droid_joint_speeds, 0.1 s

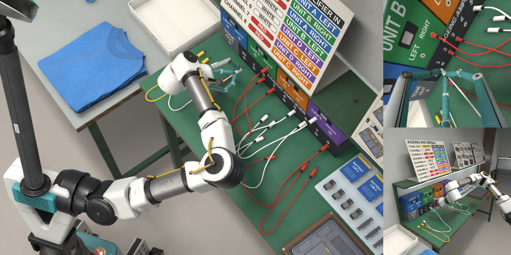R joints -14 121 45 112 -114 78 84, 701 -414 73, 62 -45 -64, -52 38 -77, 12, tips 0 -24 199, 6 0 196, -7 0 197. Torso joints 120. Base. Camera -341 -785 1829, 41 22 -89, 33 -94 -9

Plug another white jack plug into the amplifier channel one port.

[-0.12, 0.04, -0.13, -0.11, -0.13, -0.21, 0.07, 0.91, 0.000, 0.000, 0.000, 0.000, 0.000, 0.000, 0.000, 0.000, 0.000, -0.006, 0.000, 0.000, 0.00]
